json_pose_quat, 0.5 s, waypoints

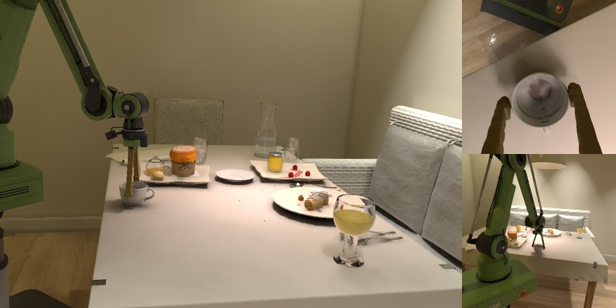R 240 -462 53, 0 0 -100, 85 53 0, 96. Camera -790 -1472 499, 82 53 -22, 55 -83 6
{"arm": {"position": [0.240, -0.462, 0.053], "rotation": [0.000, 0.485, 0.874, -0.003], "gripper": 0.096}}

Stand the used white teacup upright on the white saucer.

{"arm": {"position": [0.240, -0.462, 0.050], "rotation": [-0.001, 0.486, 0.874, 0.001], "gripper": 0.079}}
